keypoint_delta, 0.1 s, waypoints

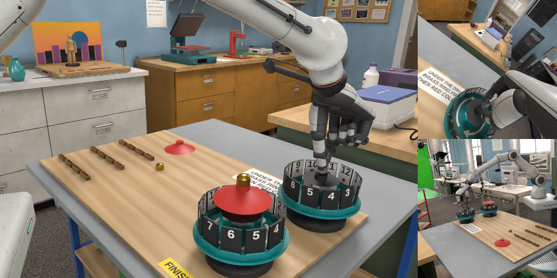R 269 300 711, -2 100 0, 74 2 68, 6, tips 16 47 176, 27 85 177, 10 63 99, -14 59 88, -31 58 79. Base. Camera 465, 1 34 94, 100 -2 0

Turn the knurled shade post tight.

R498501501507499501499499493t508510497i497490497m500500499r500500500l501500500 B499500500
